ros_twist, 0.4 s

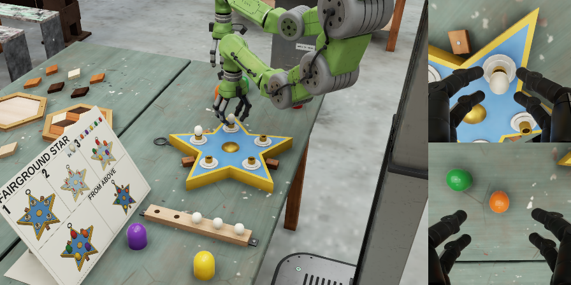R 559 -388 176, 0 0 -100, 0 100 0, 82, tips 18 -49 147, 18 49 147, -18 49 147, -18 -49 147. L 439 -136 89, 0 0 -100, -69 -72 0, 40, tips 18 28 147, 18 -28 146, -18 -28 147, -18 28 146. Base. Camera 29 1187 941, 28 -77 -57, -94 -34 0

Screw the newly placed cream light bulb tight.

right_twist: {linear: {x: 0.000, y: 0.000, z: 0.000}, angular: {x: 0.00, y: 0.00, z: 0.00}}
right_gripper: {position: 0.082}
right_thumb: {thumb_x: 0.000, thumb_y: 0.000, thumb_z: 0.000}
right_index: {index_x: 0.000, index_y: 0.000, index_z: 0.000}
right_middle: {middle_x: 0.000, middle_y: 0.000, middle_z: 0.000}
right_ring: {ring_x: 0.000, ring_y: 0.000, ring_z: 0.000}
left_twist: {linear: {x: -0.014, y: -0.006, z: 0.000}, angular: {x: 0.00, y: 0.00, z: 1.68}}
left_gripper: {position: 0.040}
left_thumb: {thumb_x: 0.000, thumb_y: 0.000, thumb_z: 0.000}
left_index: {index_x: 0.000, index_y: 0.000, index_z: 0.000}
left_middle: {middle_x: 0.000, middle_y: 0.000, middle_z: 0.000}
left_ring: {ring_x: 0.000, ring_y: 0.000, ring_z: 0.000}
cmd_vel: {linear: {x: 0.000, y: 0.000}, angular: {z: 0.000}}
